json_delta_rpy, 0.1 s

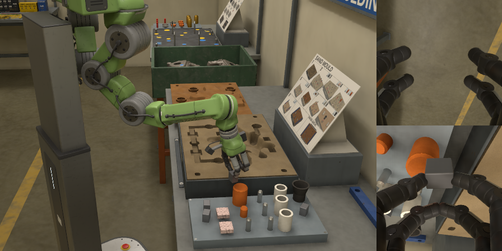R 324 -473 151, 26 -6 -96, 22 98 0, 23, tips 18 -19 145, 18 20 145, -18 5 140, -18 -5 140. L 201 561 195, 0 0 -100, -95 32 0, 63, tips 18 39 147, 18 -39 147, -18 -39 147, -18 39 147. Base. Camera -475 -1366 891, 50 75 -43, 83 -56 0

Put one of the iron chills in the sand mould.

{"right": {"position": {"x": 24.1, "y": 1.8, "z": 0.0}, "rotation": {"roll": 0.1, "pitch": -0.1, "yaw": -0.8}, "grip": 0.06}, "left": {"position": {"x": 0.5, "y": -0.6, "z": 0.2}}}
